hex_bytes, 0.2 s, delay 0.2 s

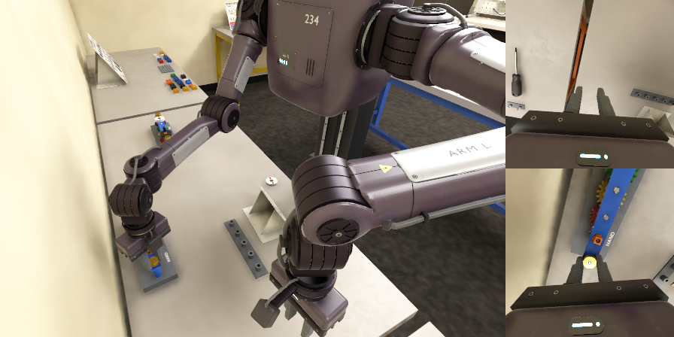R -249 614 433, 1 100 0, 59 0 81, 24. L 79 488 226, 0 100 0, -60 0 80, 28. Base. Camera 699, 0 60 80, 100 0 0

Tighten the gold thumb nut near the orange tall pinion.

800800800801801827FF0800800800800800800BF2800800800
